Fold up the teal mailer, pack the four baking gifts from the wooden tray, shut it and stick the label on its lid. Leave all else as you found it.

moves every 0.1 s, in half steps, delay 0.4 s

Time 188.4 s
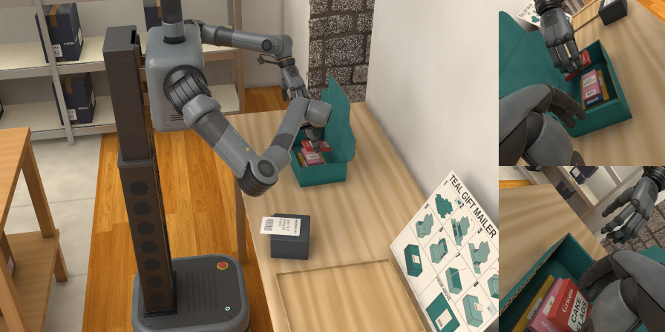C535 R548780679519598509480495598050t515512623i527579625m506577624r485573621e500739576 L531771732500600500453500588072t517498624i528409625m506409625r483409621e439721789

R500500500
hold
R500512500
R500534500
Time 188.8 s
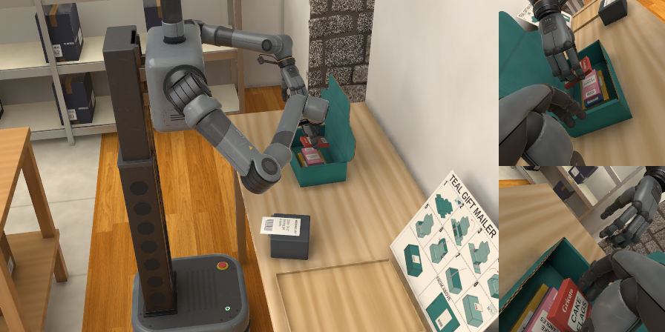C535 R547780684519598509481495598050t515512623i527580625m506577624r485573621e501741579 L531771732500600500453500588072t517498624i528409625m506409625r483409621e439721789

R500552500
R500560500
R500552500
R500532500
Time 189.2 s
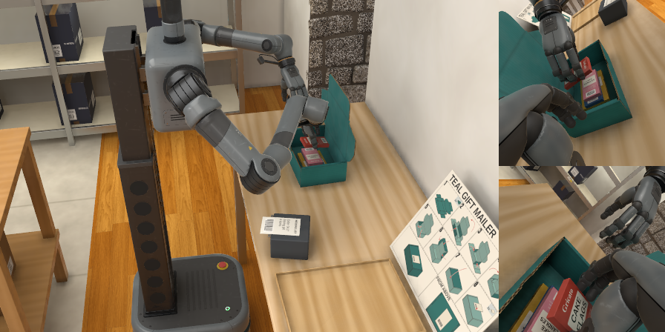C535 R547781684519598509481494598050t515512623i527580625m506577624r485573621e501741579 L531771732500600500453500588072t517498624i528409625m506409625r483409621e439721789

R500516498t501511499i500493499m500498500
Rt499500500i500501500m500500501
Rt500499500i500501500m500501501r500501500
Rt500499500i500502500m500502501r500502500
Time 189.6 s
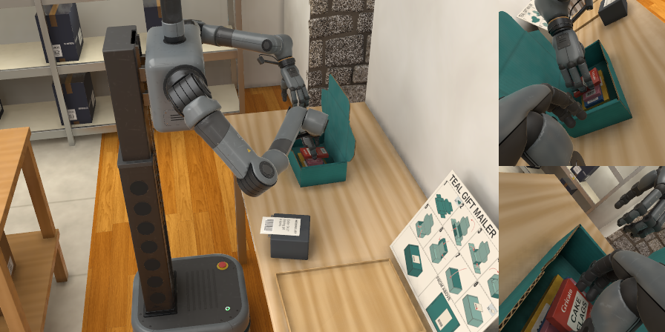C535 R547792684519598510480494598050t516512623i526579625m506577624r485573621e499744581 L531771732500600500453500588072t517498624i528409625m506409625r483409621e439721789

Rt500499500i500502500m500504501r500503500
Rt500498500i500503500m500504501r500504500
Rt501492500i501508500m500511501r499512500
Rt502491500m500513500r499514500
